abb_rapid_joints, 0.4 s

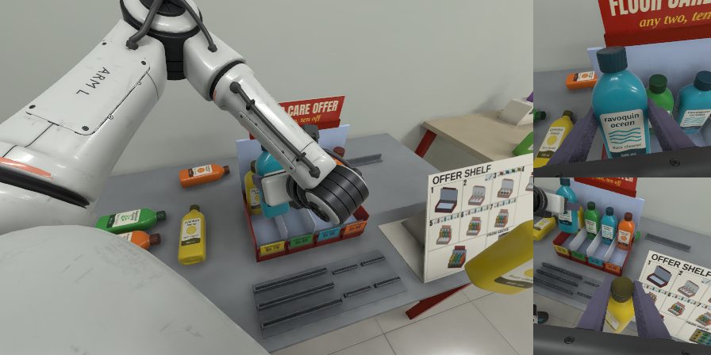R joints 114 67 -99 103 126 -59 -32, 507 -187 385, 32 67 -67, 90 -44 -1, 32. L joints 114 22 -124 121 70 -108 151, 458 268 251, 44 70 -56, 84 -54 0, 70. Torso joints 398. Base. Head 36 42. Camera 139 49 594, 60 44 -67, 59 -81 0
T_ROB_R: MoveAbsJ [114.3,67.2,-98.6,103.3,126.1,-59.2,-31.8], vmax, fine, tool0;
T_ROB_R: g_MoveTo 32.4;
T_ROB_L: MoveAbsJ [113.9,22.3,-124.2,121.2,70.2,-107.6,151.0], vmax, fine, tool0;
T_ROB_L: g_MoveTo 70.2;
Set_torso [398.2];
Set_base [0.0,0.0,0.0];
Set_head [36.0,42.0];

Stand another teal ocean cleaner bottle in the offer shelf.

T_ROB_R: MoveAbsJ [114.5,67.4,-98.4,103.4,126.3,-59.5,-31.8], vmax, fine, tool0;
T_ROB_R: g_MoveTo 0.5;
T_ROB_L: MoveAbsJ [108.4,5.7,-129.2,103.2,61.6,-108.8,146.5], vmax, fine, tool0;
T_ROB_L: g_MoveTo 60.2;
Set_torso [396.6];
